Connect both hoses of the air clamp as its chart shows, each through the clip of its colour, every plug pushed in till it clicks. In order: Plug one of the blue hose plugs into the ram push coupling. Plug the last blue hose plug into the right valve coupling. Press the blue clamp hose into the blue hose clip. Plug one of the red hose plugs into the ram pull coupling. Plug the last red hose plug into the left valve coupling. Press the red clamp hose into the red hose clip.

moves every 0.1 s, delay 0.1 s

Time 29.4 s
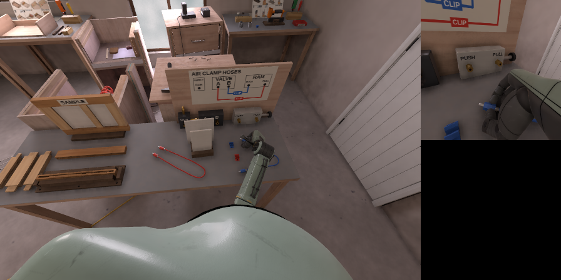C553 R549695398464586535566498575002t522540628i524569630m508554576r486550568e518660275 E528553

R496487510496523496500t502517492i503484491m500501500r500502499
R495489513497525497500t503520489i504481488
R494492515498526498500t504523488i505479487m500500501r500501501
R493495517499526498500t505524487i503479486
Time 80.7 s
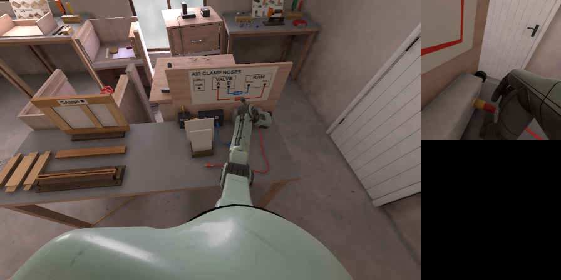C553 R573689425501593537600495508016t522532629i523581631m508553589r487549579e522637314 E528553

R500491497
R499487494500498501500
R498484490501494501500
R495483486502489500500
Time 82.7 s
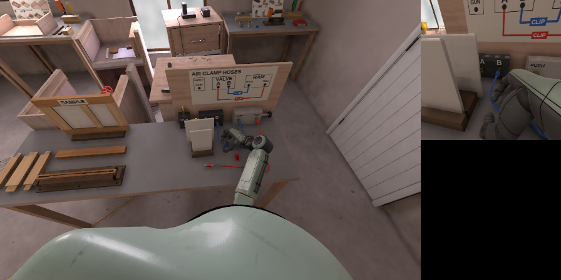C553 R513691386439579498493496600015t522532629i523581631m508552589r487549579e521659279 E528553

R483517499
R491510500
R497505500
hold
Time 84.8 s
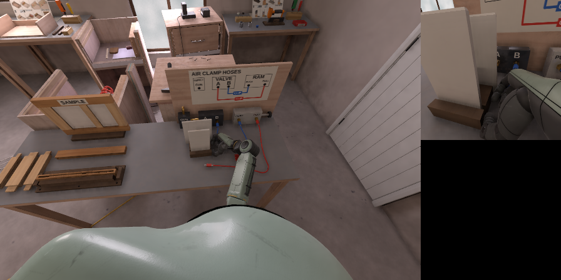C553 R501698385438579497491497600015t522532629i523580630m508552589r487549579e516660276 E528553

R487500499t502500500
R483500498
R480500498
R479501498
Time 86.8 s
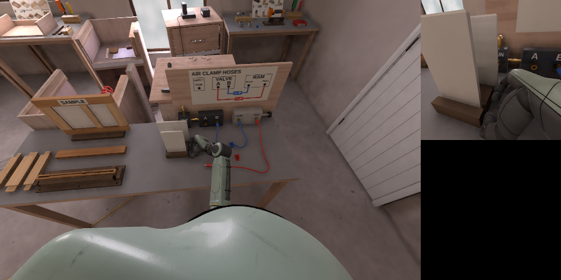C553 R470697381438578496491497600014t522533629i523580631m508552589r487549580e507663268 E528553

hold
hold
R502500500i500501500
R506499499
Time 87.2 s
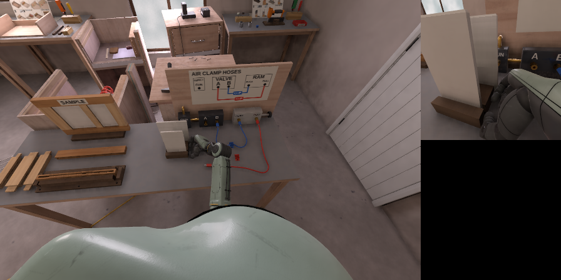C553 R470697381438578496490497600014t522533629i523580631m508552589r487549580e507663268 E528553

R514495495
R521491491
R526489484500501499500
R529490478500502498500
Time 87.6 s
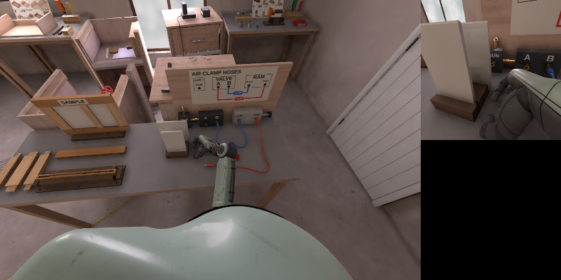C553 R478694377439579497491497600015t522533629i523581631m508552589r487549580e509664264 E528553

R532491475500503497500
R533493472500505496500
R534496470500506494500
R532499471500506494500
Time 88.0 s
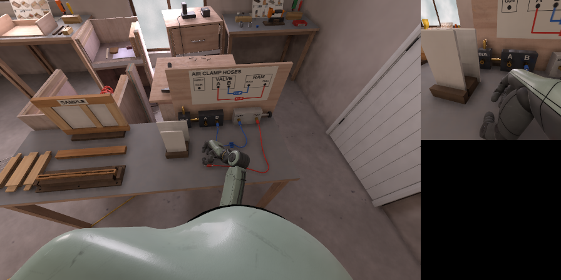C553 R491691367442582501497496600015t522533629i523581631m508552589r487549580e509665256 E528553

R526502474500505495500
R519504478499504496500
R512504485499502498500
R506503492
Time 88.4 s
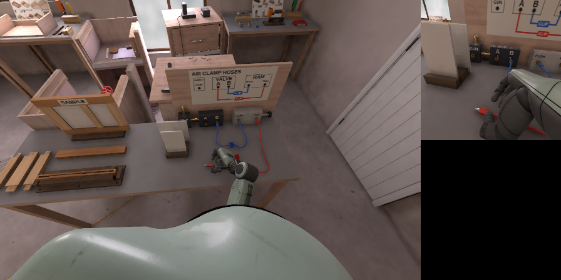C553 R502692356448585506505496600015t522533629i523581631m508552589r487549580e506666245 E528553

R503502496
R501501499
hold
hold
R497502502
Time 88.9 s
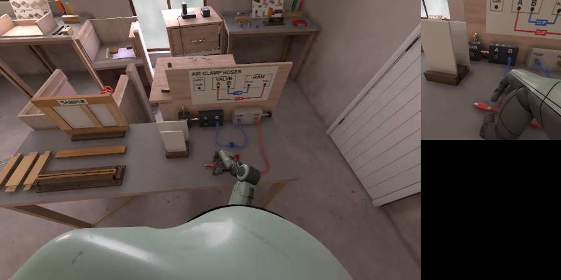C553 R503693355448585505505496600015t522533629i523581631m508552589r487549580e505666243 E528553

R493504505
R490507507
R488510508500499500500
R491513506
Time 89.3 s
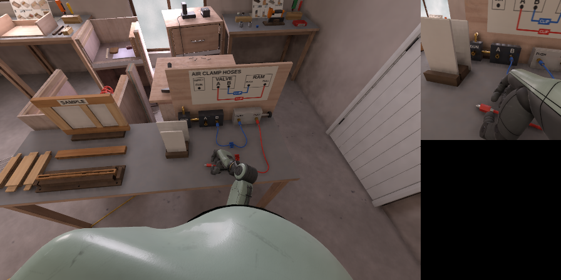C553 R500694357448585505504497600015t522533629i523581631m508552589r487549580e505666244 E528553

R495514502
R497511500
R499508500
hold
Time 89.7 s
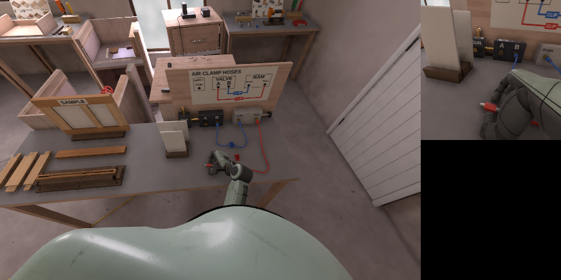C553 R497700358448585505503497600014t523533629i523581631m508552589r487549579e506666244 E528553

hold
Rt498499501
hold
Rr500499501
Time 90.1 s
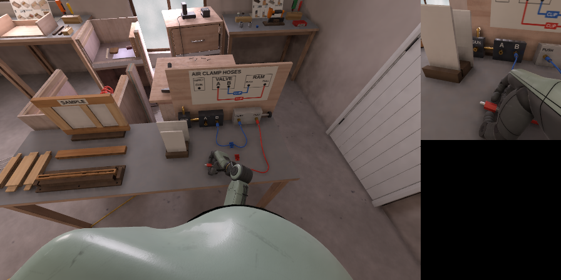C553 R498700359448585505503497600014t524533628i523581631m508552589r487549579e506666244 E528553

Rt498503501i500496500
Rt499505501i501495500
Ri501495500
Rt499503500i501495500r500501500
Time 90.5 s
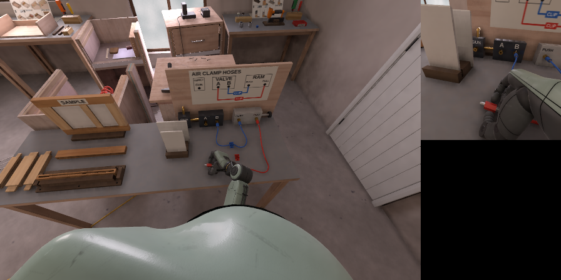C553 R498700359448585505504497600012t524534629i523578631m508552589r487548580e506666244 E528553

Rt498502500i500495500
Ri500495500
Rt498502500i500495500
Rt498503501i500498500
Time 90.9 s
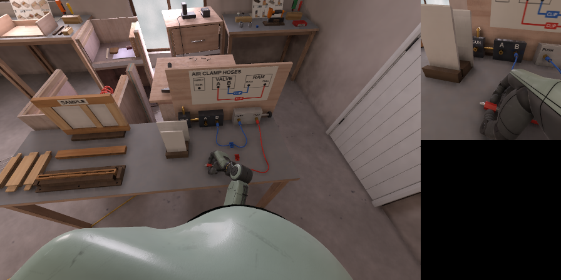C553 R498700359448585505504497600006t524537628i524571631m508552589r487549580e506666244 E528553

Rt499503499i501496498r500500499
Rt500513495i503487493m500500497r500500497
Rt501521489i504479487m500499496r500500496
R500503500t501524488i504478486
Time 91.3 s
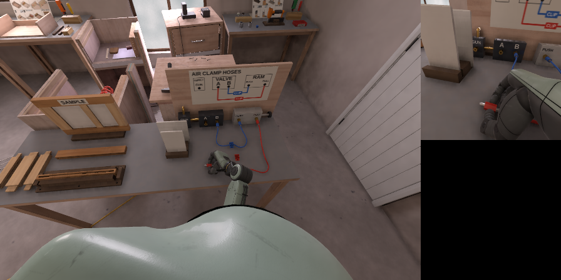C553 R498700359448585505504497600003t524538628i525569630m508552589r487549579e506666244 E528553

R500502500i504478486m500500496r500500497
R500500500m500500496r500500497
R500496500t502523488m500500496r500500497
R500490500m500500496r500500497
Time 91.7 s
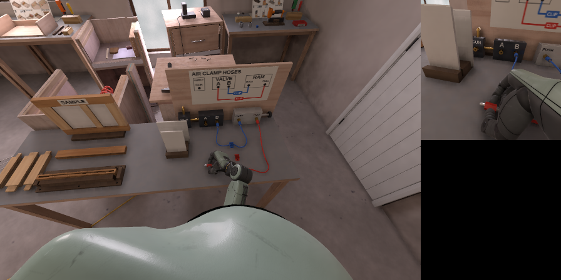C553 R498700358448585505504497600002t523540628i525568630m508552583r487549575e506666244 E528553

R500487501t502520490i504481489m500500496r500501497
R500488500t502516493i503485492m500500496r500501497
R500492500t501511495i502488494m500500497r500501497
R500496500i502489494m500501497r500501497
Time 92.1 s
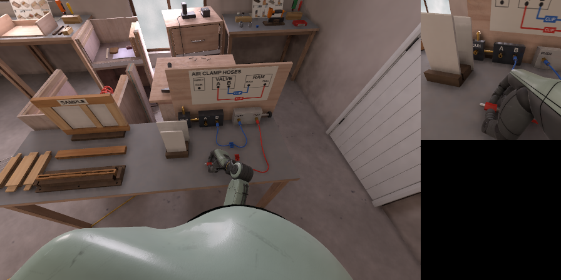C553 R497695358448585505504496600002t522540628i525568630m508552579r487550571e506666245 E528553

Rt501511495r500501497
hold
hold
R500499502500503499500
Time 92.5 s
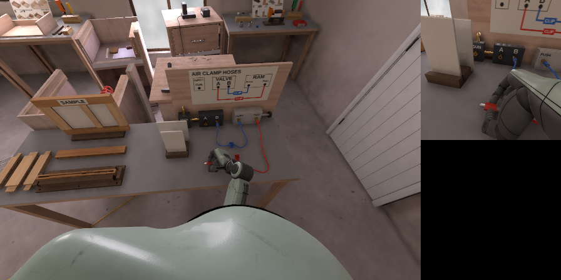C553 R497694358448585505504496600003t522539628i524569631m508553576r487551567e506666245 E528553

R500497505498506499500
R500495509496510498500
R500493514495515497500t502513495i503488494m500501500r500501500
R500490517493520497500
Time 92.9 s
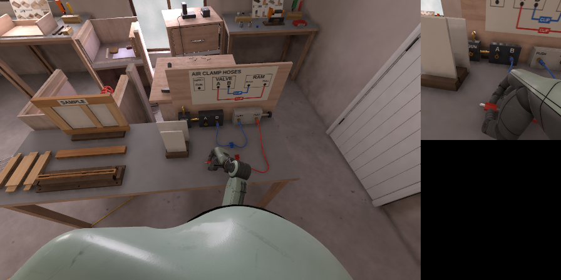C553 R498693361450586507512500599003t522539628i524569631m508553576r487551567e506666245 E528553

R500488520492524497500t502515494i502486492
R500490522492525498500t503517492i501483490
R500492523493526500500t504520490i503481488
R500493524493526502500t504522488i505480487
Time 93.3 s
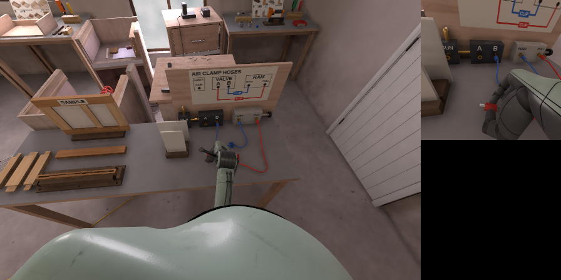C553 R498689370457589512545510589003t521539628i524568631m508554576r487552567e506665253 E528553

R499495525494526504500t504524486i504478485
R498496526494526504500t504524487
R497497528495526504500i505478486
R497499530496527504500
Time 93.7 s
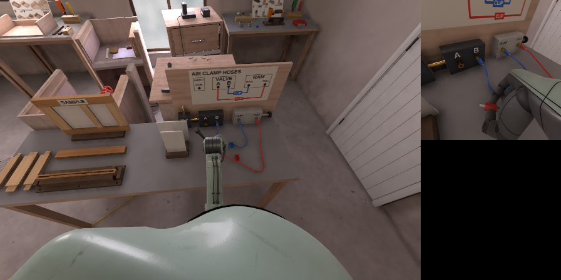C553 R498687381459589521576521562002t522540628i525568630m508554576r487552567e505663267 E528553

R496501531497527504500
R495503532498526504500
R494505533499524504500
R494505532500520503500
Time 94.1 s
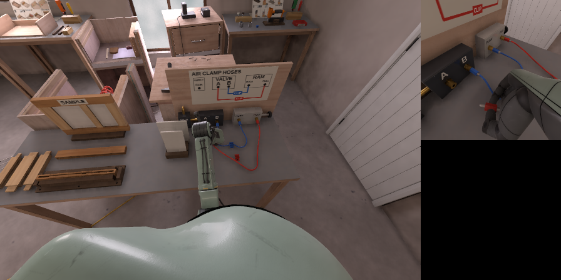C553 R496688398464587534593530522002t521540628i525568630m508554576r487552567e500656288 E528553

R495505530500516501500
R496504523500512501500
R496502517501508501500
R498501511501504500500
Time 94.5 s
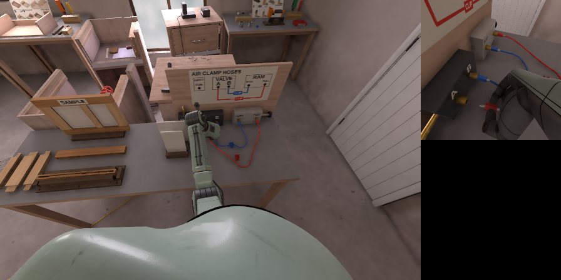C553 R495690410470586541595532501002t521540628i525568630m508554576r487552567e496649299 E528553

R499500506
R499499503500501500500t505520489i504482489m500500499
R500500501t504516492i503485492m500501498r499501498
Rt504512495i502489495
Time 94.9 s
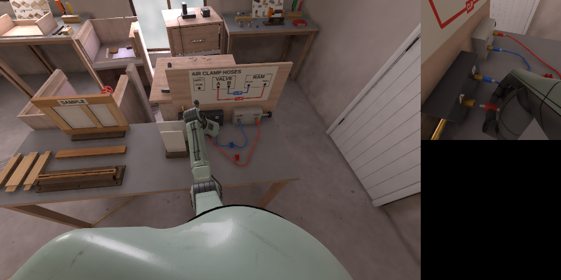C553 R494690413472586543595532498002t521540628i525568630m508554576r487552567e496648301 E528553

Rt503511495i502490495r500500499
Rm500500501r500500501
hold
hold
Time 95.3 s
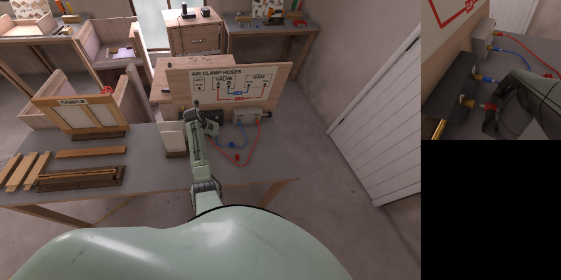C553 R494690413472586543595532498004t522539629i525568631m508555574r486552566e496648301 E528553

hold
hold
hold
hold
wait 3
